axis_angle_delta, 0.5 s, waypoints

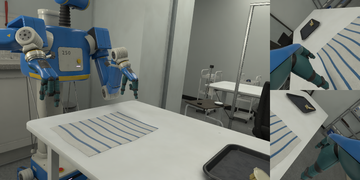R 501 -333 921, 0 0 -100, 100 -1 0, 58, tips 15 -4 125, 15 96 126, 6 43 74. L 491 102 885, 0 0 -100, -100 0 0, 57, tips 15 2 126, 16 -95 127, 6 -44 73. Camera 1154 -676 1120, -62 76 -20, 76 64 8

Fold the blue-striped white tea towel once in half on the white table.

right position: 1.1 7.5 -5.9; rotation: 0.00 -0.13 -0.99 2.2; gripper: 4.2; thumb: 0.0 1.2 -0.1; index: 0.0 -1.3 -0.1; middle: 0.0 0.0 0.1
left position: 3.2 -0.2 -4.0; rotation: -0.14 -0.11 -0.98 2.7; gripper: 4.5; thumb: 0.0 -1.0 -0.1; index: -0.1 0.5 -0.2; middle: 0.0 0.0 0.1
